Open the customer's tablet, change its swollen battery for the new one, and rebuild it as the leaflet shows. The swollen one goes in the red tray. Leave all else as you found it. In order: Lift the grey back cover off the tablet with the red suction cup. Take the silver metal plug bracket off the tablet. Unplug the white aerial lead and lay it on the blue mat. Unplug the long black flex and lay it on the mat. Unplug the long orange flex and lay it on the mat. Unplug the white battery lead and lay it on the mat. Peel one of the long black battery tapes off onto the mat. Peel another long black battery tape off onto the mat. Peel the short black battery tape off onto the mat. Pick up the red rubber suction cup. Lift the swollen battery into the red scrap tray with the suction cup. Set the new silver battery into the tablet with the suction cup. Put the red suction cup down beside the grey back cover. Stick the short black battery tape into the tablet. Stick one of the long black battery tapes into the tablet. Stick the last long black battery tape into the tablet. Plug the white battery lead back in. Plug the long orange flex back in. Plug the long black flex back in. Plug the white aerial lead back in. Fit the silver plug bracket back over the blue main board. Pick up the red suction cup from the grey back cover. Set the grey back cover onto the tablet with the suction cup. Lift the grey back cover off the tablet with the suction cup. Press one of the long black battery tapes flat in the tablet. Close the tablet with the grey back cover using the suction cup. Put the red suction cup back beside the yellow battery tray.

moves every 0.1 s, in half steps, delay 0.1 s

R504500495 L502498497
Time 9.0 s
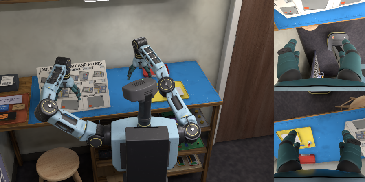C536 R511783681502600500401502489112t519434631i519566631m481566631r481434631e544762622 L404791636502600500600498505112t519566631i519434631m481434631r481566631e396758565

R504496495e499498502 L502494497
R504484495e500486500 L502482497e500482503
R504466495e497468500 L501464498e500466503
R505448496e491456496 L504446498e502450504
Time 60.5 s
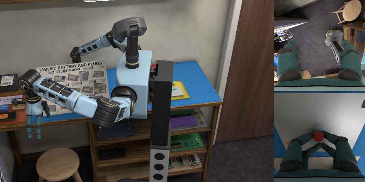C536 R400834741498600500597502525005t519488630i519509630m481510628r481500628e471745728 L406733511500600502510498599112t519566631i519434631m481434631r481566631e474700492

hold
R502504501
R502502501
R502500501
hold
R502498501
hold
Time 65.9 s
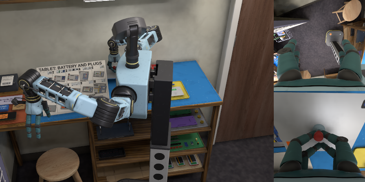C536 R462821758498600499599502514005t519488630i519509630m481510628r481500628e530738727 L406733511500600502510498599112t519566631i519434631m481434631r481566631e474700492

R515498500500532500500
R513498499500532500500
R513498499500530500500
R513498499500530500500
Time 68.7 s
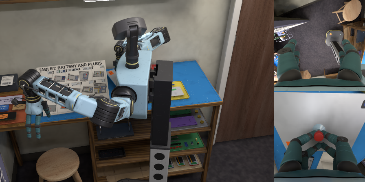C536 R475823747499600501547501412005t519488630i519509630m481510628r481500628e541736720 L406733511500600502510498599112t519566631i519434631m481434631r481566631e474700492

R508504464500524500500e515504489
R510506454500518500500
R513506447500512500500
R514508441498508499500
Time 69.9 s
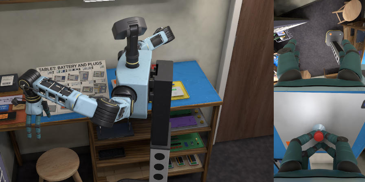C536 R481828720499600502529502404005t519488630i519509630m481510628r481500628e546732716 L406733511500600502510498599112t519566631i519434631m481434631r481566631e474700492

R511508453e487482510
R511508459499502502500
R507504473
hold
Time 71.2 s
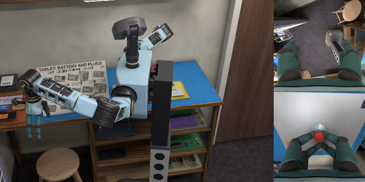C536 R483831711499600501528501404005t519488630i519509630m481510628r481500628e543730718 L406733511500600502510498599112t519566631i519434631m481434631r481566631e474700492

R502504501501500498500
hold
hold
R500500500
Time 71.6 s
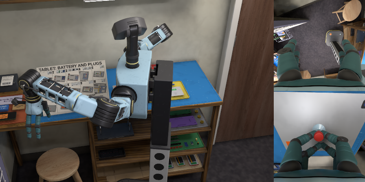C536 R483832711500600501528501404005t519488630i519509630m481510628r481500628e543731719 L406733511500600502510498599112t519566631i519434631m481434631r481566631e474700492

hold
hold
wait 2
R503502499
R503504499
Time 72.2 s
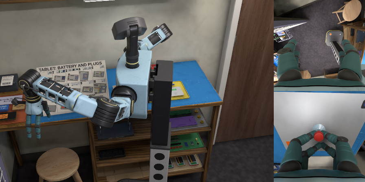C536 R483832711500600501528501404005t519488630i519509630m481510628r481500628e542731719 L406733511500600502510498599112t519566631i519434631m481434631r481566631e474700492

hold
R500504500
R500504500
R500506500
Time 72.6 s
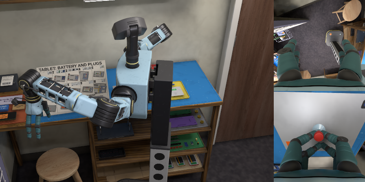C536 R483833711500600501528501404005t519488630i519509630m481510628r481500628e542731719 L406733511500600502510498599112t519566631i519434631m481434631r481566631e474700492

R502506501
R502506501
hold
R501504498
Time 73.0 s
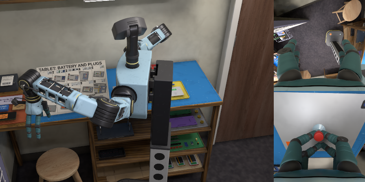C536 R483834711500600501528501404005t519488630i519509630m481510628r481500628e541731720 L406733511500600502510498599112t519566631i519434631m481434631r481566631e474700492

R501504498
R500500500
R502498501
hold
hold
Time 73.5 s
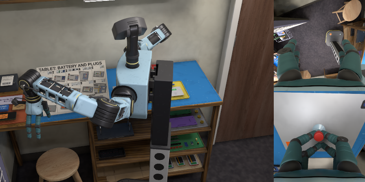C536 R483834711500600501528501404005t519488630i519509630m481510628r481500628e541731720 L406733511500600502510498599112t519566631i519434631m481434631r481566631e474700492

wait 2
R501500498t500522489i500467477m500472482r500525481
Rt500511495i500482491m500486493r500513492
Rt500499500i500501500m500501500r500499500
Rt500498500i500502500m500502500r500498500
Rt500496500i500504500m500504500r500496500
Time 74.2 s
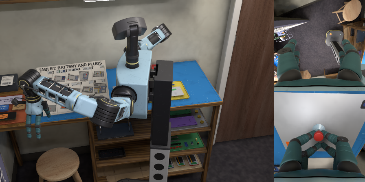C536 R483834711500600502528502404009t519486630i519511630m481512629r481498628e541731720 L406733511500600502510498599112t519566631i519434631m481434631r481566631e474700492

Rt500489500i500514500m500512501r500482501
Rt500480500i500521500m500516501r500475502
Rt500487501i500516501m500514502r500477503
Rm500509501
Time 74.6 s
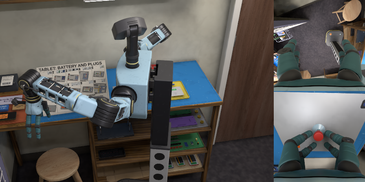C536 R483834711500600501528501404042t519469631i519527631m481525630r481477630e541732720 L406733511500600502510498599112t519566631i519434631m481434631r481566631e474700492

Rt500500501m500505501r500493501
Rt500501500
Rr500498500
hold
Rm500501500
hold
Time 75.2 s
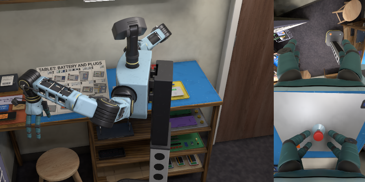C536 R483834711500600501528501404044t519470631i519530631m481530631r481470631e541732720 L406733511500600502510498599112t519566631i519434631m481434631r481566631e474700492

hold
R503478503
R501458507
R499446517
R498460514
R500478511
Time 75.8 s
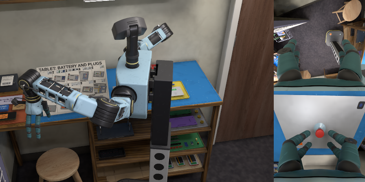C536 R483827713500600502528502404044t519470631i519530631m481530631r481470631e544728717 L406733511500600502510498599112t519566631i519434631m481434631r481566631e474700492

hold
hold
hold
hold
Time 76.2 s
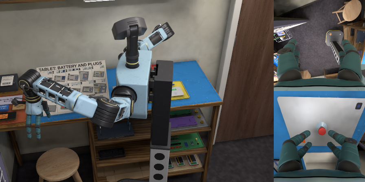C536 R483826714500600501528501404044t519470631i519530631m481530631r481470631e545728716 L406733511500600502510498599112t519566631i519434631m481434631r481566631e474700492

Rr500499500
Rt500495501i500506501m500505501r500494501
Rt500483503i500517503m500517503r500483503
Rt500473501i500528501m500528501r500472501
Rt500473499i500530499m500530499r500470499
Rt500480497
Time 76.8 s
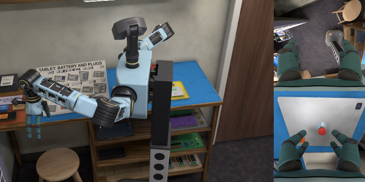C536 R483826714500600501528501404094t519444633i519554634m481554633r481445634e545728716 L406733511500600502510498599112t519566631i519434631m481434631r481566631e474700492

hold
Rt500496499i500505498m500505499
Ri500502499r500498499
R501498503
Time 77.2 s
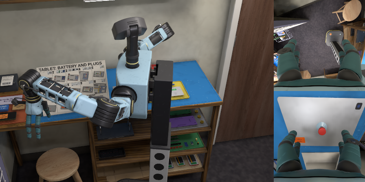C536 R483826714500600501528501404112t519434631i519566631m481566631r481435632e545728716 L406733511500600502510498599112t519566631i519434631m481434631r481566631e474700492

R497488518499500502500
R493478538
R486470559499498502500
R481468572499496502500e501502498
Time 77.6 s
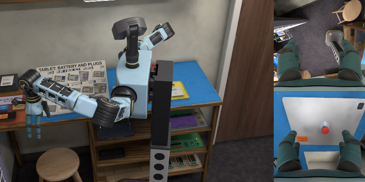C536 R482824718499600501528501404112t519434631i519566631m481566631r481434631e545726715 L406733511500600502510498599112t519566631i519434631m481434631r481566631e474700492

R476470583500488500500e495506507
R474474589500482500500e490510513
R474478593502478501500e479510519
R473480595502476501500e476510522
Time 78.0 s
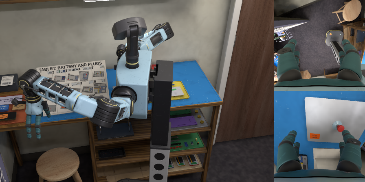C536 R477819733499600500536501407112t519434631i519566631m481566631r481434631e544728717 L406733511500600502510498599112t519566631i519434631m481434631r481566631e474700492

R470480594502476501500e472512525
R467482586502474501500
R456484570502468501500
R445488555502464501500
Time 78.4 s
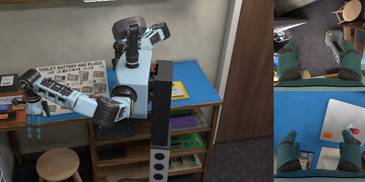C536 R471816747499600500549501413112t519434631i519566631m481566631r481434631e538730722 L406733511500600502510498599112t519566631i519434631m481434631r481566631e474700492

R433492541502460501500
R425494534502458501500
R423496529502456501500
R422494526502456501500
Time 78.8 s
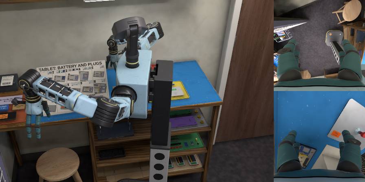C536 R457815754499600500571501429112t519434631i519566631m481566631r481434631e528732728 L406733511500600502510498599112t519566631i519434631m481434631r481566631e474700492

R423496524502456501500e435522527
R422494522499456502500
R421496517499456502500
R422496511502458501500
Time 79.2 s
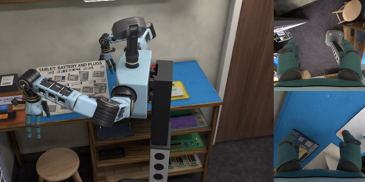C536 R445815757499600499585500447112t519434631i519566631m481566631r481434631e516735732 L406733511500600502510498599112t519566631i519434631m481434631r481566631e474700492

R421496502502458501500
R421498493502458501500
R421498487501456503500
R421498482501456503500
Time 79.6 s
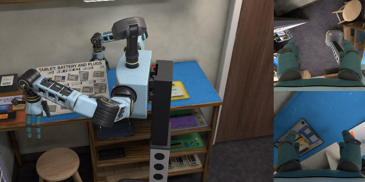C536 R431815756499600499595501469112t519434631i519566631m481566631r481434631e505738735 L406733511500600502510498599112t519566631i519434631m481434631r481566631e474700492

R422498480502456501500
R420498480502456501500
R421498482502456501500
R423500481501458503500
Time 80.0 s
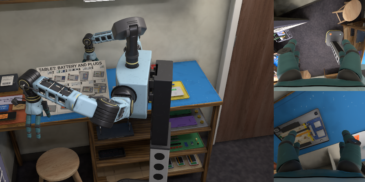C536 R418815752499600499600501494112t519434631i519566631m481566631r481434631e493740734 L406733511500600502510498599112t519566631i519434631m481434631r481566631e474700492

R427500483501460503500
R433500483499462502500
R441498486500468500500
R453498487502474501500
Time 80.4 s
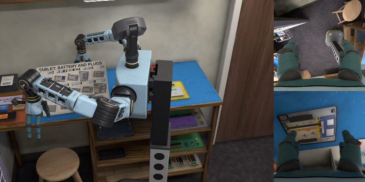C536 R406815749499600498599501516112t519434631i519566631m481566631r481434631e481742732 L406733511500600502510498599112t519566631i519434631m481434631r481566631e475700492

R469498491502484501500
hold
hold
hold
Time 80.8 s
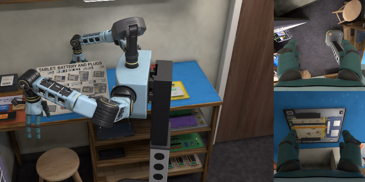C536 R402815748499600499597501523112t519434631i519566631m481566631r481434631e478743731 L406733511500600502510498599112t519566631i519434631m481434631r481566631e475700492

hold
hold
R506506500t500512500i500488500m500488500r500512500
R511514500
R519524501t500511500i500489500m500489500r500511500
